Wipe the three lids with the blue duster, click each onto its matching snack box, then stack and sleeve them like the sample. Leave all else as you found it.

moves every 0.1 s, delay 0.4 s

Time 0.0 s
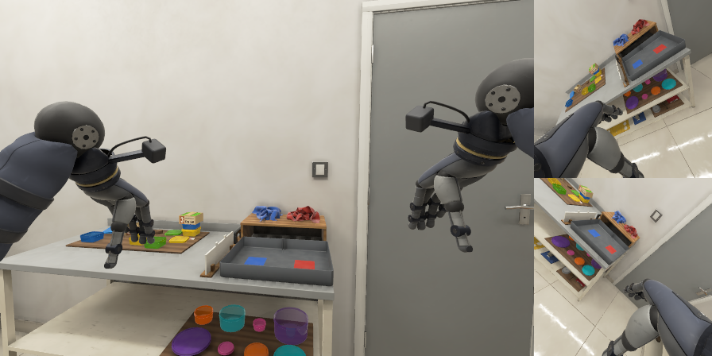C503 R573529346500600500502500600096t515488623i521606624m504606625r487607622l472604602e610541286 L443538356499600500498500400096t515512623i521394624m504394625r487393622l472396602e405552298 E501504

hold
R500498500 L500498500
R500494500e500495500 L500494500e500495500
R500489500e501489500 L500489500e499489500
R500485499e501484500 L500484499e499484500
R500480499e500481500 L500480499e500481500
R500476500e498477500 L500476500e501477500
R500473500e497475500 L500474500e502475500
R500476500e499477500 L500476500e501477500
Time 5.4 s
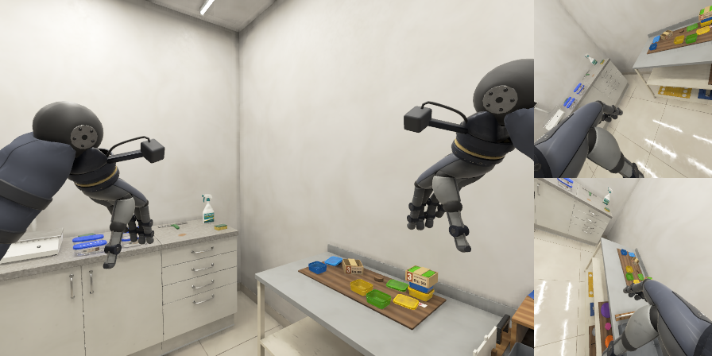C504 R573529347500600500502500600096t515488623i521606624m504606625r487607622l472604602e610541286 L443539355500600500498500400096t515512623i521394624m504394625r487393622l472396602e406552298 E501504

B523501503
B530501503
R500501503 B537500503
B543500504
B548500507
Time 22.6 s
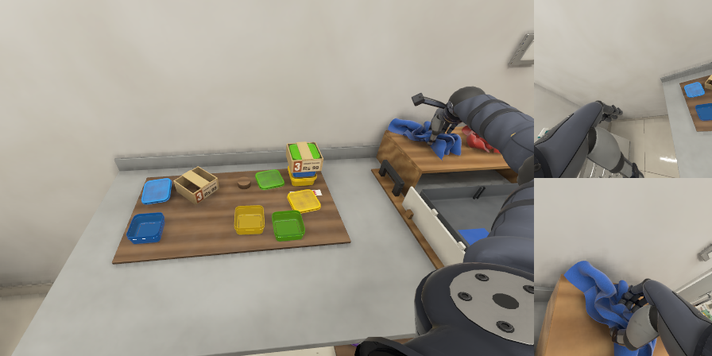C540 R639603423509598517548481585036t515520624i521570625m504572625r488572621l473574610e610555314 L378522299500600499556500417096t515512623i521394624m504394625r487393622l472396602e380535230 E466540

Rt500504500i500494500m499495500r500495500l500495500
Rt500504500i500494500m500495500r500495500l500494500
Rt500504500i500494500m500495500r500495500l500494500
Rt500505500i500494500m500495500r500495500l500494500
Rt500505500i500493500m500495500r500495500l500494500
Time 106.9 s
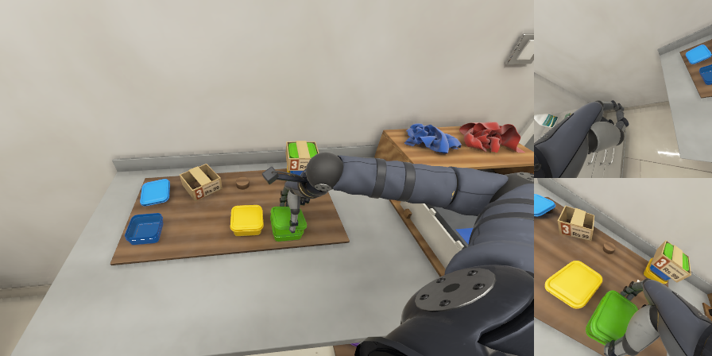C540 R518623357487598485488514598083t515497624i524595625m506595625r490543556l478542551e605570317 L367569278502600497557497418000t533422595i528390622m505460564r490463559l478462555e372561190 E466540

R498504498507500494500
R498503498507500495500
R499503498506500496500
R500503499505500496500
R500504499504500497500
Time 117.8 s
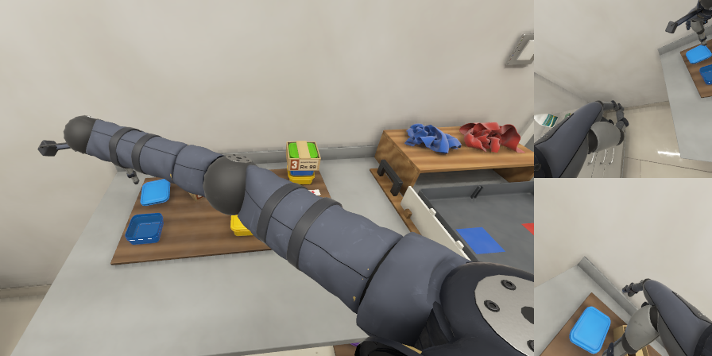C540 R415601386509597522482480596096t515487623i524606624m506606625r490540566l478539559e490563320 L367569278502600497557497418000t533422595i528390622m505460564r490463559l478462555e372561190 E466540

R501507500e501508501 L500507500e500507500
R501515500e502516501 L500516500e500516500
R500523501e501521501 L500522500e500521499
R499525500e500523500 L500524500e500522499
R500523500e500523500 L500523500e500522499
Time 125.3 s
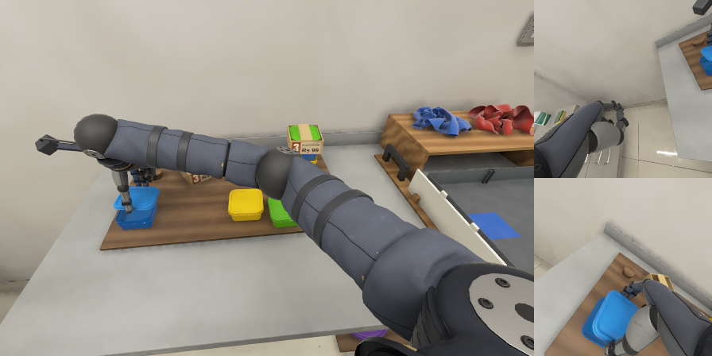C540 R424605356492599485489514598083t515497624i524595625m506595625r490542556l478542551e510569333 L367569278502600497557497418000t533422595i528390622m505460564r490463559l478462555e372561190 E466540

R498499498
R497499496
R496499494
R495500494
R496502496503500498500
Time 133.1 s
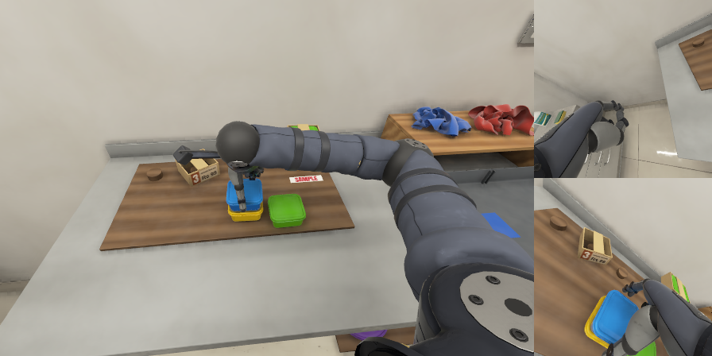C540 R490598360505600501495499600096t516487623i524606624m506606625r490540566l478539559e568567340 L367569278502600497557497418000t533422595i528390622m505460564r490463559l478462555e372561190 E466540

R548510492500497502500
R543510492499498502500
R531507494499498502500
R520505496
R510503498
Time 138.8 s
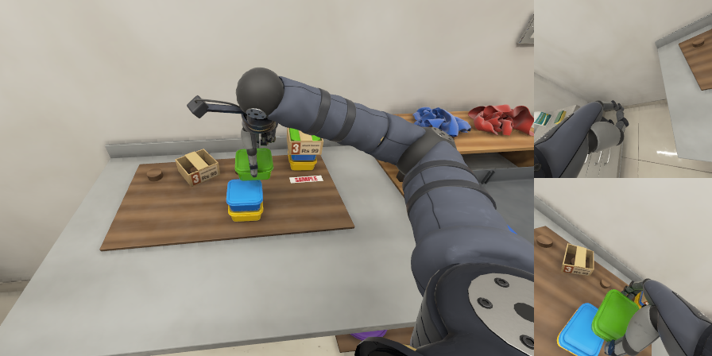C540 R496583366500600501494499600083t515498624i524596625m506596625r490543556l478542551e574561339 L367569278502600497557497418000t533422595i528390622m505460564r490463559l478462555e372561190 E466540

R495513495
R498510499
R500507500
R501504500
hold
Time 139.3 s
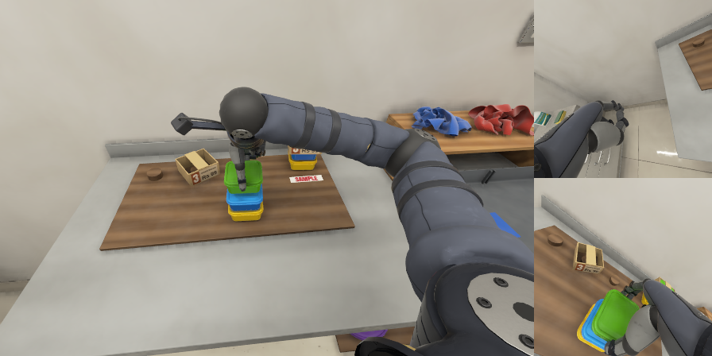C540 R490590360500600501496499600083t515498624i524596625m506596625r490543556l478542551e568564340 L367569278502600497557497418000t533422595i528390622m505460564r490463559l478462555e372561190 E466540

hold
Rt501513501i500493501m500494500
Rt500504500i500498500m500498500
Rt500499500i500501500m500501500
Rt500498500i500502500m500502500
Rt500497500i500503500m500503500
Rt500496500i500504500m500504500
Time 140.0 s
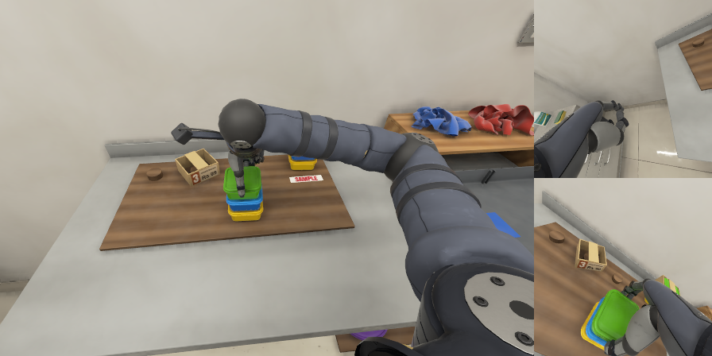C540 R490592360500600501496499600088t515496624i524598625m506598625r490543556l478542551e569565340 L367569278502600497557497418000t533422595i528390622m505460564r490463559l478462555e372561190 E466540

Rt500492499i499505500m500508500r500500503l501498502
Rr500499504l501497503
Ri500504499r500498507l500499504
Rr500499504l500499503
Rr500500504
Rt500501500r500500502l500500502
Rr500500502l500500502
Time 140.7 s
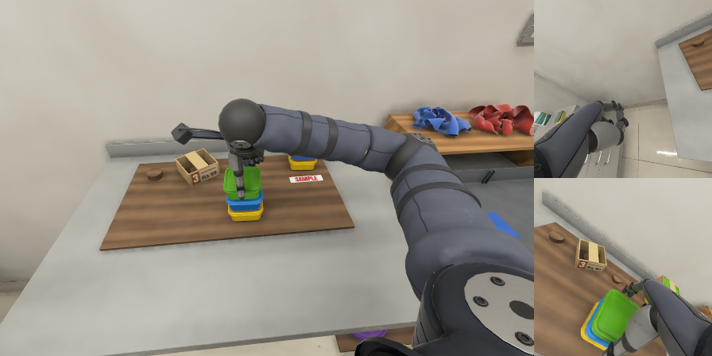C540 R490592360500600501496499600096t515487623i523604625m506606625r490541560l479539554e569565340 L367569278502600497557497418000t533422595i528390622m505460564r490463559l478462555e372561190 E466540

Rr500500502
R500499500l501500502
R500491500r500499501
R500482500l501500502
R498475501500499500500l500500501e497481503
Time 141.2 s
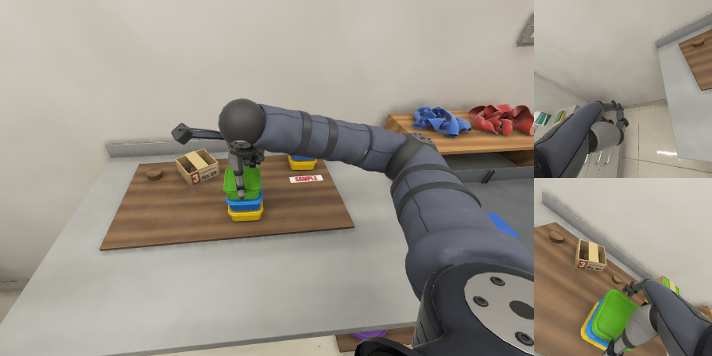C540 R490592360500600501496499600096t515488623i524606624m506606625r490541565l478539558e569565340 L367569278502600497557497418000t533422595i528390622m505460564r490463559l478462555e372561190 E466540

R494473505500497500500e498470503
R483481518500493500500e494474503
R472492529500488500500
R466502535500485500500
R464509537500484500500
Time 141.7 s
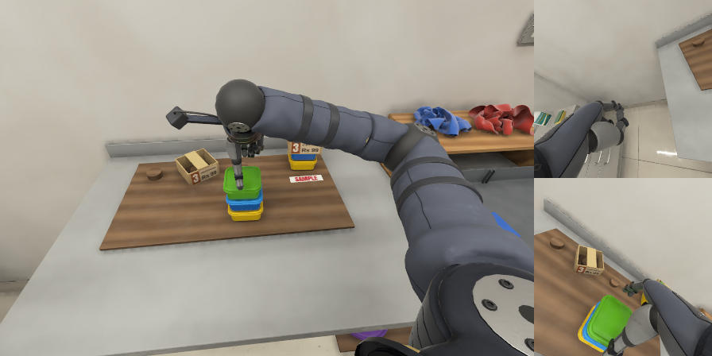C540 R487581362500600501492499600096t515488623i524606624m506606625r490540566l479539559e567557341 L367569278502600497557497418000t533422595i528390622m505460564r490463559l478462555e372561190 E466540

R464513537501484500500
R465515535501484501500
R466517534501485501500
R466519534501485501500
R469520531501486500500
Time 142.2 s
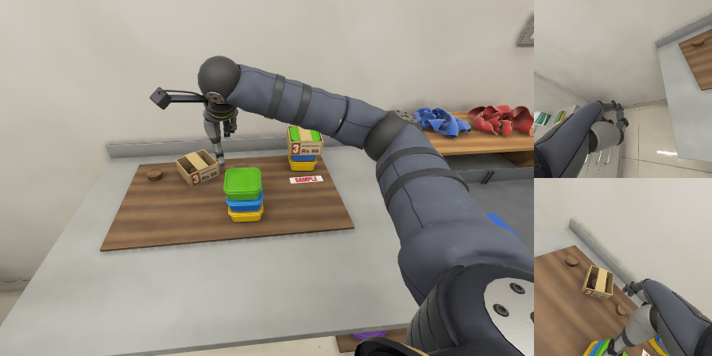C540 R470583379501600500467500594096t515488623i524606624m506606625r490540566l479539559e556556343 L367570278502600497557497418000t533422595i528390622m505460564r490463559l478462555e372561190 E466540

R475518526501489500500
R482513518501492501500
R488509512501495501500
R494505506
hold
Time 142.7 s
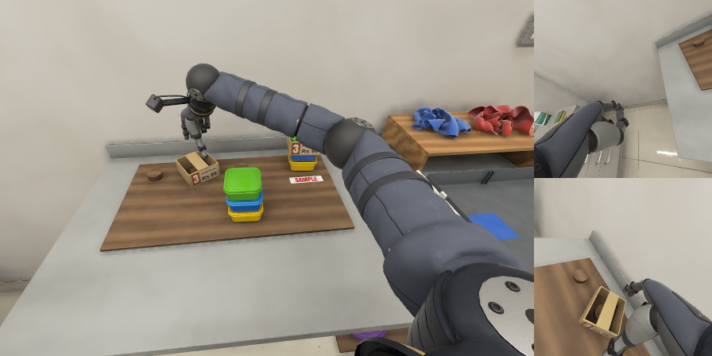C540 R452593398501600500442500582096t515488623i524606624m506606625r490540566l479539560e539560343 L367570278502600497557497418000t533422595i528390622m505460564r490463559l478462555e372561190 E466540

hold
hold
hold
hold
Rt500496499i499504498m500502499r500500502
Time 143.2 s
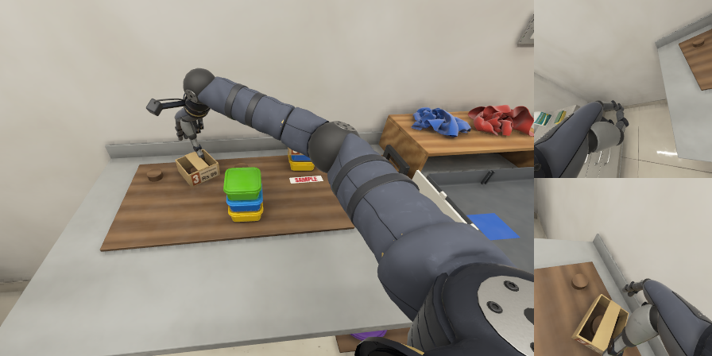C540 R450595400500600501440499580096t515488623i524606624m506606625r490540566l479539560e535560342 L367570278502600497557497418000t533422595i528390622m505460564r490463559l478462555e372561190 E466540

Rt500488495i499513493m499509495r499501514l501499507
Rt499481489i498516490m499517489r496527543l498509532
Rt499481486i498515489m498518487r495568544l494545544
Rt500487489i498512489m499511491r497580523l489580519
Rt500494494m499508493r501563496l491572493
Rt498498497l497538482
Rt499499499r501512493l501512490
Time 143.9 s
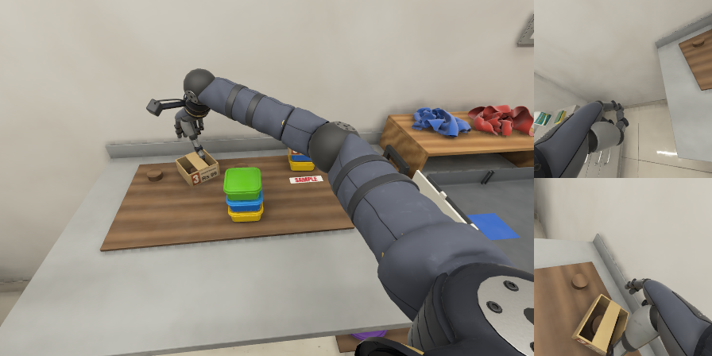C540 R450595400500600501440499580096t514473615i522620616m505619617r488551599l479541582e535561342 L367570278502600497557497418000t533422595i528390622m505460564r490463559l478462555e372561190 E466540

R500503500500499500500t501503503i500496504m500495505r500496504l503499502
R500512500t502511509i500488510m500488510r500488509l503493507
R500521500t501511509m500488510r500488509l502491509
R500527501t501511507i500492506m500494504r500495504l501496504
R500529501499499500500i500495504m500495503r500497502l500498502
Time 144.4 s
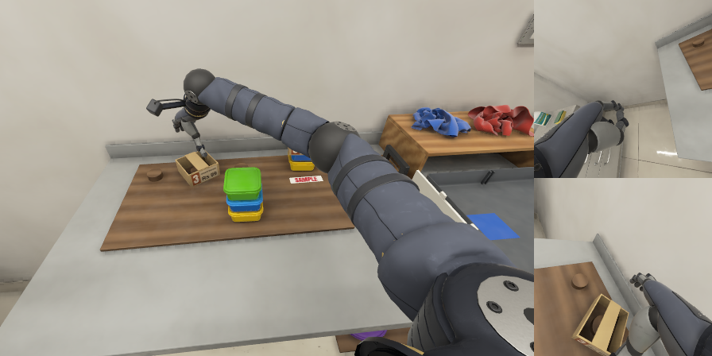C540 R450596400500600501439499579096t514465608i521629608m504629610r487629606l470622588e535561342 L367570278502600497557497418000t533422595i528390622m505460564r490463559l478462555e372561190 E466540

R500524500t500498499i500499500m500499500
R500517499t500498498i500496501m500497501l500499501
R500508499t500499499i500499501m500499501
Rt500503502i500501500m500501500
R500500500t500504502i501500500m500499500
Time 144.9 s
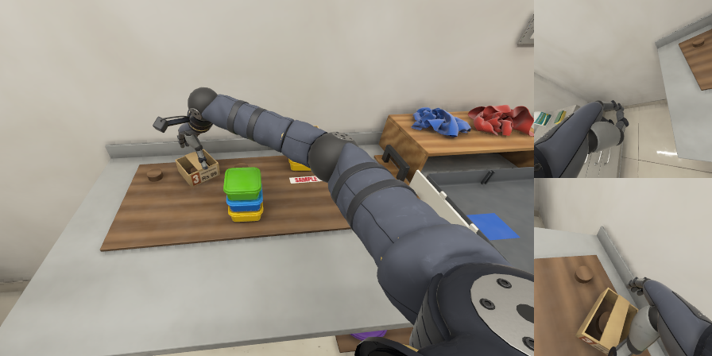C540 R450608400500600500438500579096t515478618i521616618m504617619r487617615l472614596e535567341 L367570278502600497557497418000t533422595i528390622m505460564r490463559l478462555e372561190 E466540

Rt500500501m500499500
Rt500504502i500496503m500496503r500496503l500495503
Rt500504502i500497502
Rt500504502i500496503m500496503r500496503l500496503
Ri500495503m500495503r500495503l500495504
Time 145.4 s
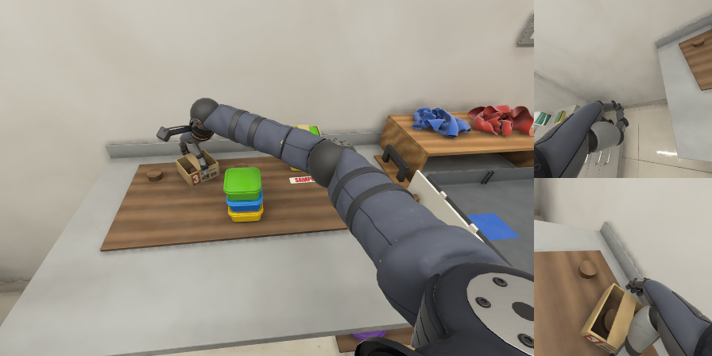C540 R450612400500600500438500579096t515479618i521615618m504615620r487616616l472613596e535569341 L367570278502600497557497418000t533422595i528390622m505460564r490463559l478462555e372561190 E466540

Rt500503502i500495503m500495503r500494503
Rt500504502i500493503m500495502r500494502l500495503
Rt500504502i500494502m500494501r500494501l500497502
Rt500504502m500494500r500495500
Rt500504502i500497501m500495500r500496500
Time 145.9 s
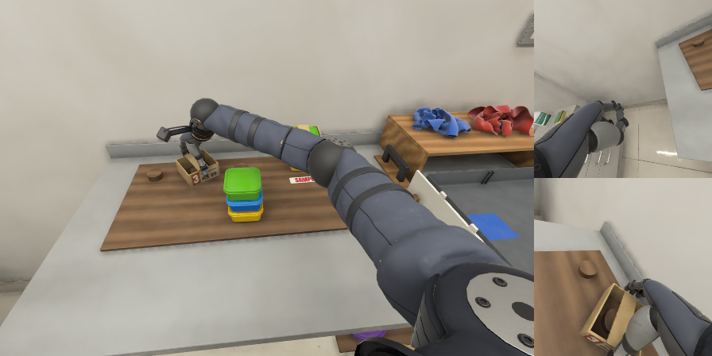C540 R450612400500600500438500579096t515483620i521609623m504609624r488610620l472606601e535569341 L367570278502600497557497418000t533422595i528390622m505460564r490463559l478462555e372561190 E466540

Rt500499500m500495500r500496500l501497502
Rm500495500r500495500
Rm500495500l500497502
Rt500505502m499500500r500496500l500497502
Rt500511503i500497501m500501500r500498500
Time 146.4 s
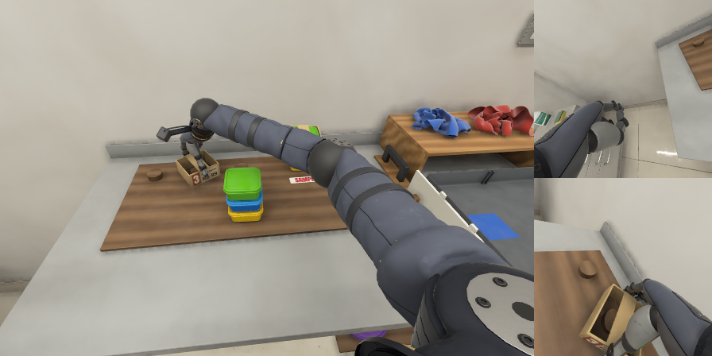C540 R450611400500600500438500579096t515485622i521603625m504600625r488600622l472600605e535569341 L367570278502600497557497418000t533422595i528390622m505460564r490463559l478462555e372561190 E466540

Rt500515504i500494501m500499500r500499500
Rt500514504i500493502m500497500r500498500
hold
hold
L500500500
hold
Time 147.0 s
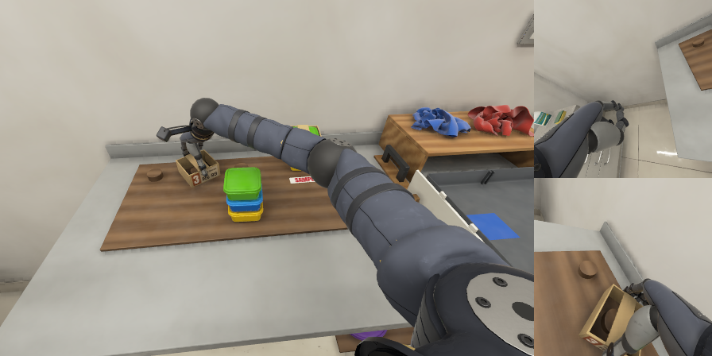C540 R450611400500600500438500579096t515488623i521602625m504598625r488598621l472596607e535569341 L367570278502600497557497418000t533422595i528390622m505460564r490463559l478462555e372561190 E466540

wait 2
R500499500
R500492501
R501483501
R501475499e503487502
R504471497500502500500t499511503r500496501e505484503
R512467493500505500500
R520466488500507500500
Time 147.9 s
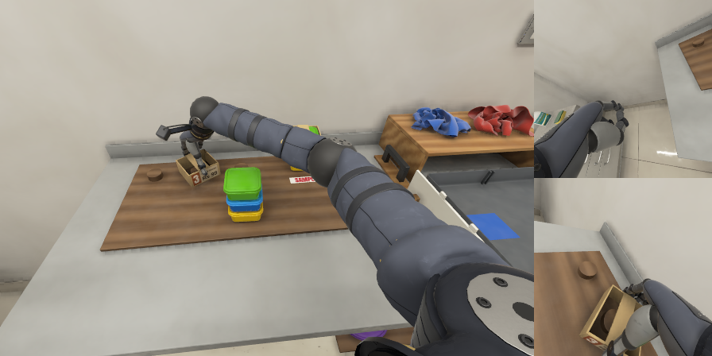C540 R450608400500600500438500579096t515488623i521601626m504598625r487598621l472596607e535567342 L367570278502600497557497418000t533422595i528390622m505460564r490463559l478462555e372561189 E466540

R527467483500510500500
R531469479500512500500r501498500
R534470477500512500500
R535472477500513500500
R537477476499514500500e529488498
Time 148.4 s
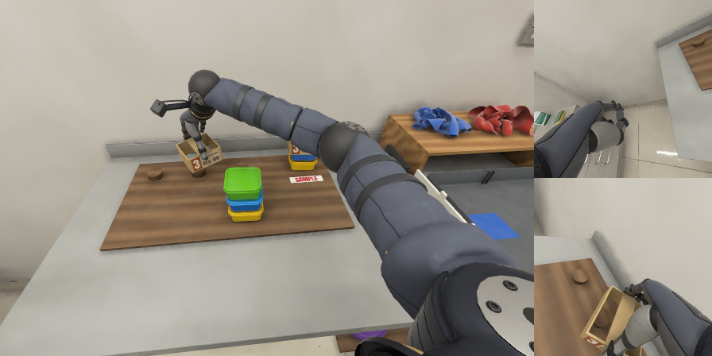C540 R458590395500600501447499585096t515488623i521601626m504598625r487597622l472596607e544559343 L367569278502600497557497418000t533422595i528390622m505460564r490463559l478462555e372561190 E466540

R538481475499514499500
R540485474499514499500
R539489474499514500500
R535493477499513500500
R530497480499511499500
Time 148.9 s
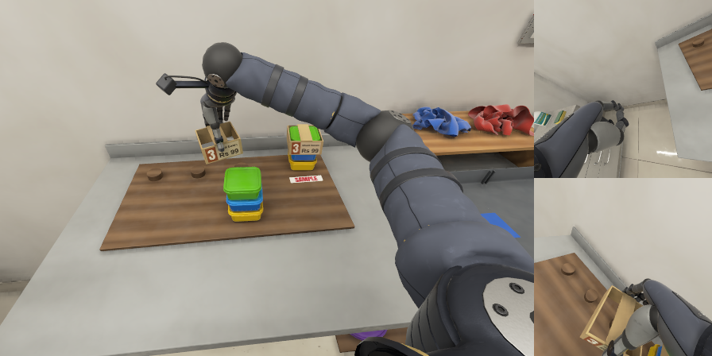C540 R478576382499600502471498596096t515488623i521601626m504598625r488598621l472596607e561554343 L367569278502600497557497418000t533422595i528390622m505460564r490463559l478462555e372561190 E466540

R521499486499508499500
R513500491499506499500i499495501r500496501
R506501496
hold
R500500500
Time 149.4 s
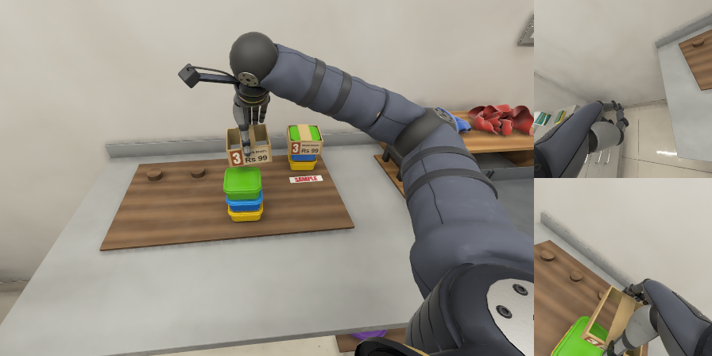C540 R495572370499600502492498600096t515488623i521601626m504598625r488598621l472596607e573553340 L367569278502600497557497418000t533422595i528390622m505460564r490463559l478462555e372561190 E466540

hold
R499501498
R493504492t499509502m501496500r501497500
R487508486
R484510482499499500500e488497504
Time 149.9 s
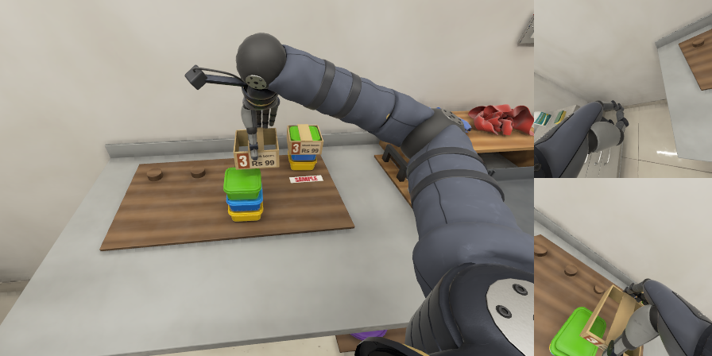C540 R497572369500600501495499600096t515489623i521600626m504598625r487598622l472596607e574553339 L367569278502600497557497418000t533422595i528390622m505460564r490463559l478462555e372561190 E466540

R484512482498499499500e490491503 Le500498500
R489513488e493495502
R494513494
R498511497
R500509499
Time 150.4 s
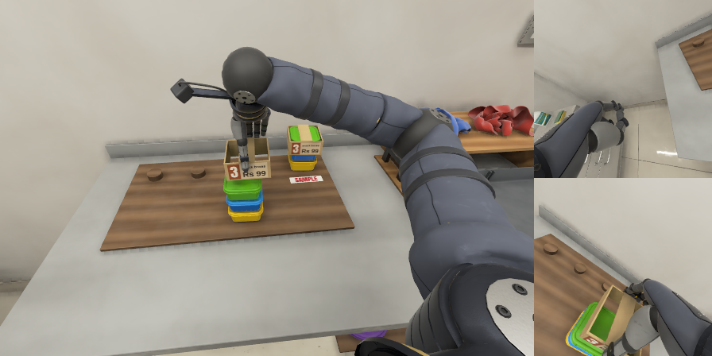C540 R490577362501600500494500600095t515489623i521600626m504598625r488598622l472596607e569552341 L367570278502600497557497418000t533422595i528390622m505460564r490463559l478462555e372561190 E466540

R500507500
R500507500
R500508500
R501510500
R501511501
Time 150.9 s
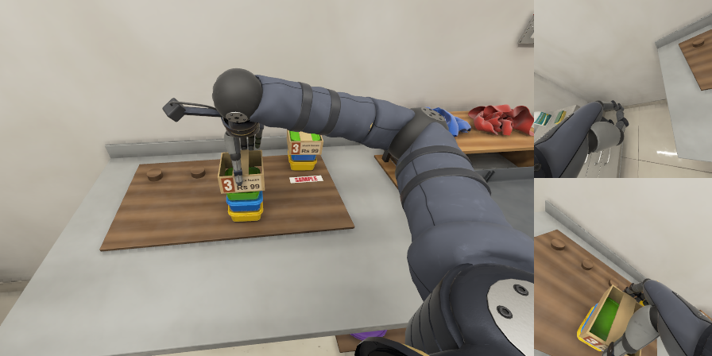C540 R489583360501600499494501600095t515489623i521600626m504598625r488598622l472596607e568554341 L367569278502600497557497418000t533422595i528390622m505460564r490463559l478462555e372560190 E466540

R500511501
R500512500i501497501m499497501r500496501
R500512500
R500511500
R500509500
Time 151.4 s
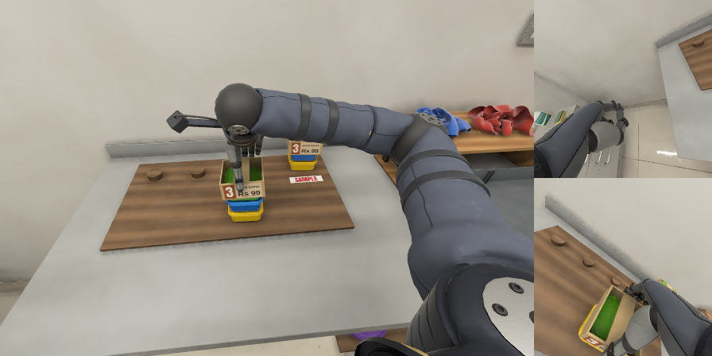C540 R489588360501600499494501600095t515489623i521600626m504598625r488598622l472596607e569556341 L367569278502600497557497418000t533422595i528390622m505460564r490463559l478462555e372560189 E466540

R500506500r500498500
hold
hold
hold
hold
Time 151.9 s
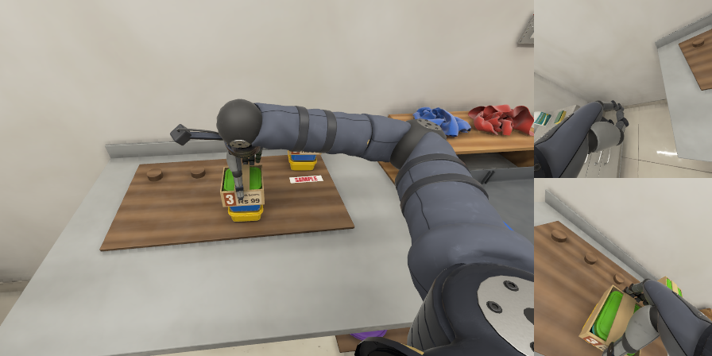C540 R489593360501600500494500600095t515489623i522601626m504598626r488598622l472596607e570558341 L367569278502600497557497418000t533422595i528390622m505460564r490463559l478462555e372561190 E466540

hold
Rt499506502i500497501
Rt500502501i500499500m500499500r500499500
Rt501500500i500501500m500501500r500501500
Rt501500500i500501500m500502500r500502500l500502499
Rt500499500i500503499m500504500r500504500l500503499
Rt500498499i500504499m500505500r500505500l500504498
Rt500492495i500511494m500513496r500514496l500510494
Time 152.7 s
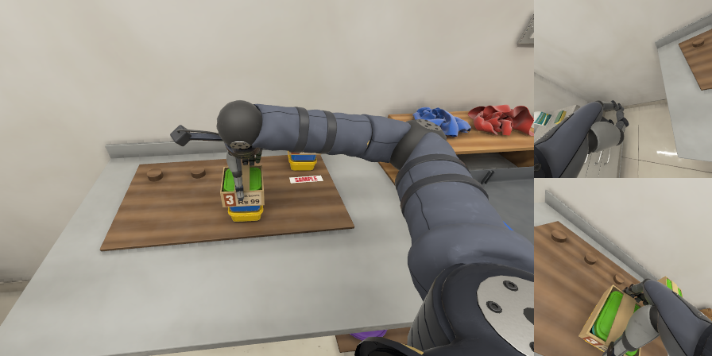C540 R489593360501600500494500600096t515486622i521602625m504598626r488598622l472596607e570559341 L367569278502600497557497418000t533422595i528390622m505460564r490463559l478462555e372561190 E466540

Rt500489494i500512493m500513495r500513495l500511493
Rt500492495i500509494r500510495
Rt500498499i500504497l500506496
Rt500502501m501501499
Rl499504497
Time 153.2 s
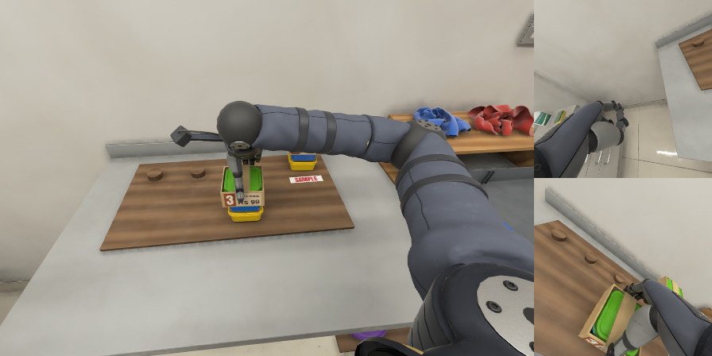C540 R489594360501600499494501600096t515478618i521610622m503611623r487612619l473604602e570559340 L367569278502600497557497418000t533422595i528390622m505460564r490463559l478462555e372560189 E466540

Rt500502500l499503497
hold
hold
Rl499503497
hold
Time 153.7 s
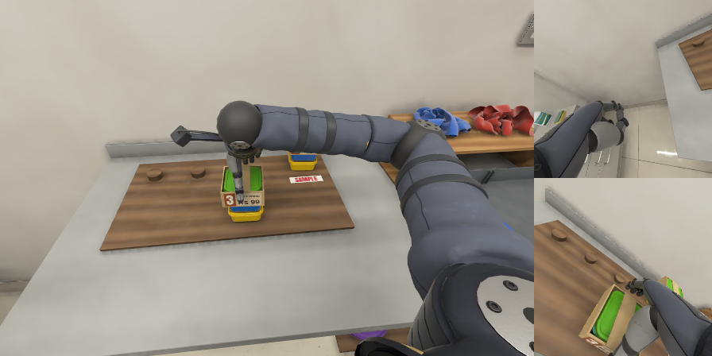C540 R489594360501600499494501600096t515479618i521614619m504615620r487616616l472610598e570559340 L367569278502600497557497418000t533422595i528390622m505460564r490463559l478462555e372560189 E466540

hold
R501499500
R501491500
R500482500
R500475500
R501471500e498484502
R506468502
R513465505500499500500
R524466509500498500500
R535467514500497500500
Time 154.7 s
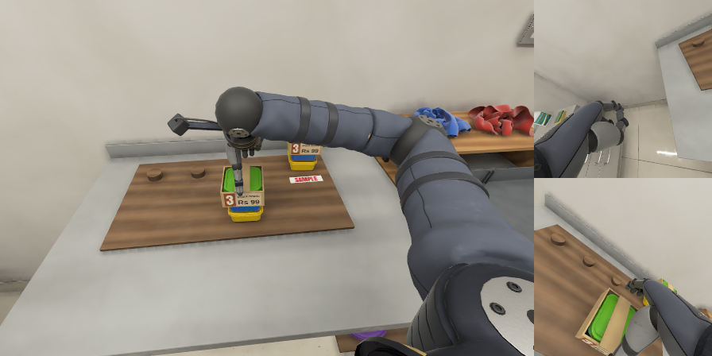C540 R489585360501600499494501600096t515479618i521614619m504615620r487616616l472610598e569554341 L367570278502600497557497418000t533422595i528390622m505460564r490463559l478462555e372560189 E466540

R541468516500497501500
R541470515500497501500
R537473513500497500500
R532477512500497500500
R524483510500498500500
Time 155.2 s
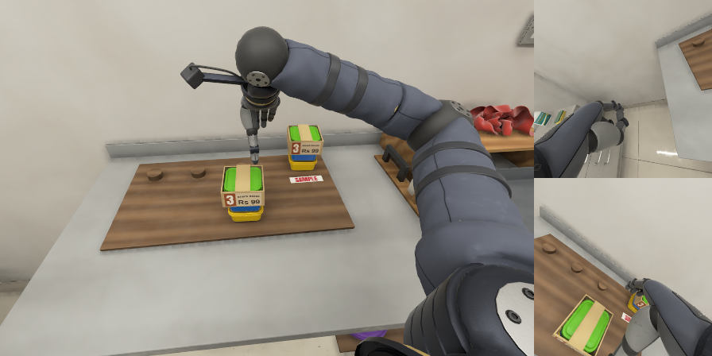C540 R504565366500600499490501600096t515479618i521614619m504615620r487616616l472610598e580548337 L367569278502600497557497418000t533422595i528390622m505460564r490463559l478462555e372560189 E466540

R516489507
R508495503
R502499501500499499500
hold
R499500500500500500500
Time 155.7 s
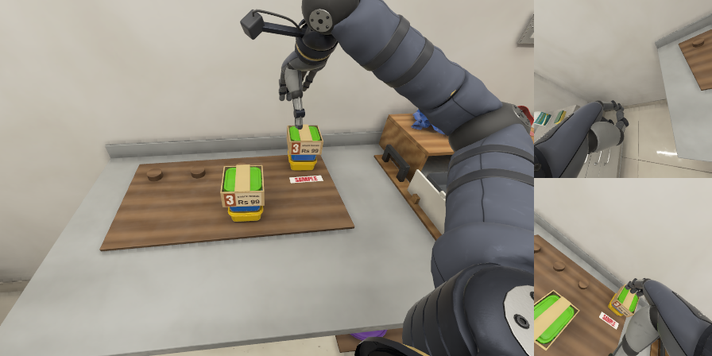C540 R519554372500600499486501599096t515479618i521614619m504615620r487616616l472610598e590546331 L367569278502600497557497418000t533422595i528390622m505460564r490463559l478462555e372560190 E466540

hold
hold
hold
hold
hold
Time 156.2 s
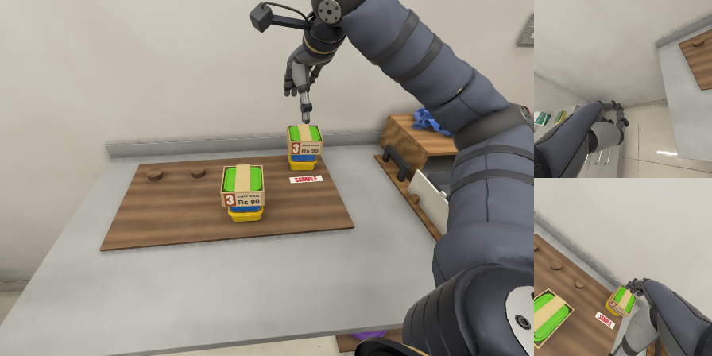C540 R520553372500600499485501599096t515479618i521614619m504615620r487616616l472610598e590546331 L367569278502600497557497418000t533422595i528390622m505460564r490463559l478462555e372560190 E466540

hold
hold
hold
hold
hold
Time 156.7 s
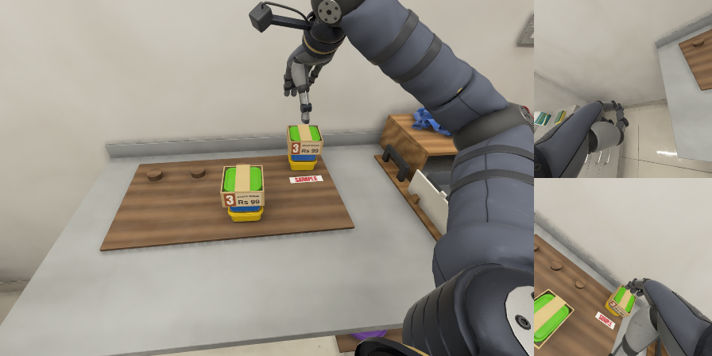C540 R520553372500600499485501599096t515479618i521614619m504615620r487616616l472610598e590546331 L367569278502600497557497418000t533422595i528390622m505460564r490463559l478462555e372560190 E466540

hold
hold
hold
hold
hold
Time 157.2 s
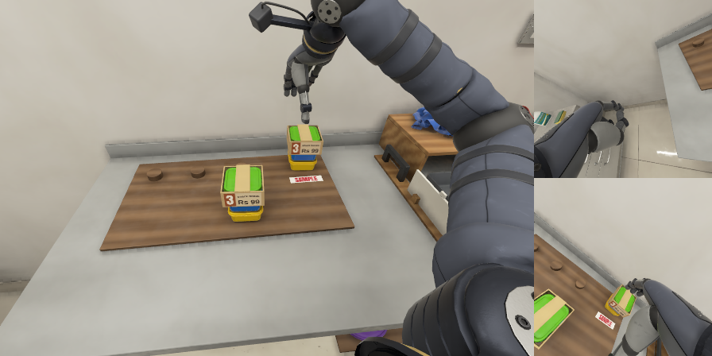C540 R520553372500600499485501599096t515479618i521614619m504615620r487616616l472610598e590546331 L367569278502600497557497418000t533422595i528390622m505460564r490463559l478462555e372560190 E466540

done
